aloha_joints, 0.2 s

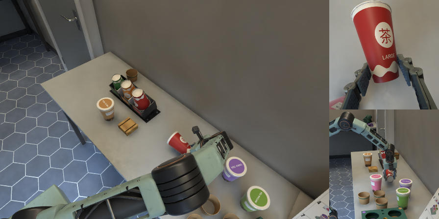R joints 36 59 30 83 -3 46 -108, 602 -53 73, 7 40 -91, 100 1 8, 57. Torso joints 407. Base. Camera 178 -221 915, 49 40 -78, 69 -72 6
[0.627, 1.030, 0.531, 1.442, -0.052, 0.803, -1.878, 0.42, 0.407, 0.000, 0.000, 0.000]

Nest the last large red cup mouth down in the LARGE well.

[0.575, 0.858, 0.517, 1.626, -0.094, 0.639, -1.821, 0.40, 0.407, 0.000, 0.000, 0.000]
